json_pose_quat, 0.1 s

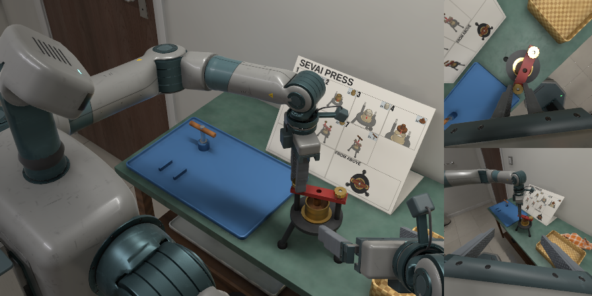R 390 -356 421, 44 69 -58, 76 -63 -16, 128. L 604 -53 193, 0 0 -100, -57 -82 0, 29. Base. Camera -185 -649 1133, 52 56 -65, 71 -70 -4
{"right": {"position": [0.390, -0.356, 0.421], "rotation": [0.261, -0.818, -0.344, -0.380], "gripper": 0.128}, "left": {"position": [0.604, -0.053, 0.193], "rotation": [0.002, -0.955, 0.297, 0.001], "gripper": 0.029}, "base": [0.000, 0.000, 0.000]}

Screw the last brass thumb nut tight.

{"right": {"position": [0.390, -0.356, 0.420]}, "left": {"position": [0.604, -0.054, 0.194], "rotation": [0.000, -0.833, 0.553, 0.001], "gripper": 0.019}}
